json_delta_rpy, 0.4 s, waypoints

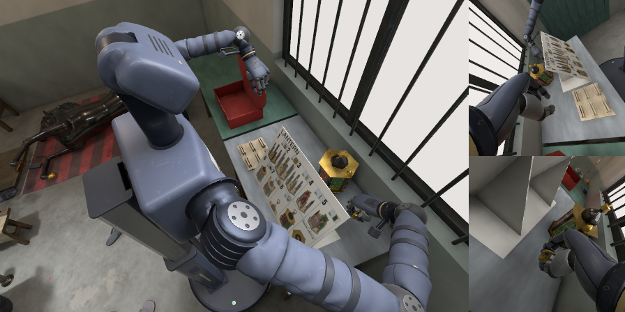R 508 -273 882, 0 0 -100, 3 100 0, 14, tips 15 31 124, 23 60 125, 6 59 125, -10 43 56, -22 42 51. L 471 296 1127, 0 -7 -100, -1 100 -7, 7, tips 16 -31 125, 15 -62 126, 6 -44 75, -10 -40 66, -22 -39 60. Base. Camera 52 -373 1733, 21 57 -79, 85 -51 -14

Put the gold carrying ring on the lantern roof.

{"right": {"position": {"x": 21.5, "y": 37.4, "z": 100.4}, "rotation": {"roll": 0.1, "pitch": 0.2, "yaw": 2.7}, "grip": 0.00, "thumb": {"thumb_x": 0.4, "thumb_y": 11.8, "thumb_z": -3.2}, "index": {"index_x": -0.5, "index_y": -5.4, "index_z": -1.8}, "middle": {"middle_x": -0.3, "middle_y": -6.6, "middle_z": -2.7}, "ring": {"ring_x": 0.2, "ring_y": 0.1, "ring_z": -0.2}, "little": {"little_x": 0.7, "little_y": -0.8, "little_z": 0.6}}, "left": {"position": {"x": -0.1, "y": 0.2, "z": 0.3}, "thumb": {"thumb_x": 0.1, "thumb_y": 1.0, "thumb_z": 0.1}, "index": {"index_x": 0.1, "index_y": -0.1, "index_z": 0.0}, "middle": {"middle_x": 0.7, "middle_y": 0.2, "middle_z": -1.0}, "ring": {"ring_x": -0.1, "ring_y": -0.1, "ring_z": -0.5}, "little": {"little_x": 0.6, "little_y": -0.1, "little_z": -0.7}}}
